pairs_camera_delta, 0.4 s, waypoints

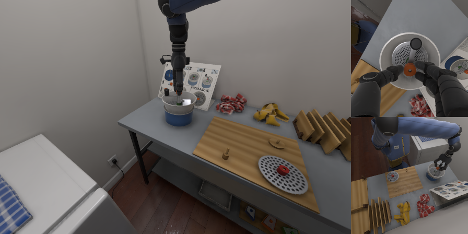R 17 -145 616, 2 82 58, -6 -58 81, 27, tips 0 -26 176, 15 22 178, -15 25 178. Base. Head 15 35. Camera 428, 0 -82 -58

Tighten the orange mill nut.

position x=+2 y=-3 z=-2 rotation rx=-0.2 ry=-30.4 rz=-21.5 grip=+10 thumb thumb_x=+0 thumb_y=-5 thumb_z=+0 index index_x=+0 index_y=+7 index_z=+0 middle middle_x=+0 middle_y=+5 middle_z=+0 | base forward=+0 left=+0 turn_left=+0.0
